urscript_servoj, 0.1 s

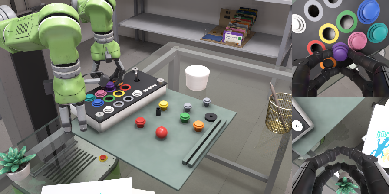R joints 7 -29 94 42 53 -140 90, 462 -248 113, -3 -2 -100, 73 -68 -1, 0, tips 18 -4 147, 18 6 147, -18 6 146, -18 -5 146. L joints -35 -45 85 68 127 138 -152, 344 18 74, 0 0 -100, -70 -72 0, 26, tips 19 20 146, 18 -22 146, -18 -8 142, -18 8 142. Torso joints 654. Base. Camera 912 -600 551, -47 69 -55, 84 55 -2
servoj([0.1157, -0.4979, 1.6490, 0.7294, 0.9215, -2.4483, 1.5737]) # right
rq_move(255) # right
set_thumb([0.018, -0.004, 0.147]) # right
set_index([0.018, 0.006, 0.147]) # right
set_middle([-0.018, 0.006, 0.146]) # right
set_ring([-0.018, -0.005, 0.146]) # right
servoj([-0.6025, -0.7868, 1.4833, 1.1898, 2.2168, 2.4134, -2.6605]) # left
rq_move(202) # left
set_thumb([0.019, 0.020, 0.146]) # left
set_index([0.018, -0.022, 0.146]) # left
set_middle([-0.018, -0.008, 0.142]) # left
set_ring([-0.018, 0.008, 0.142]) # left
set_torso([0.654])
set_base([0.000, 0.000, 0.0000])

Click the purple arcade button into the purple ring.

set_thumb([0.018, 0.006, 0.142]) # right
set_index([0.018, -0.008, 0.140]) # right
set_middle([-0.018, -0.006, 0.140]) # right
set_ring([-0.018, 0.008, 0.140]) # right
servoj([-0.6015, -0.7858, 1.4743, 1.1937, 2.2223, 2.4057, -2.6560]) # left
rq_move(231) # left
set_thumb([0.019, 0.010, 0.143]) # left
set_index([0.018, -0.007, 0.142]) # left
set_ring([-0.018, 0.007, 0.142]) # left
set_base([0.000, 0.000, -0.0001])
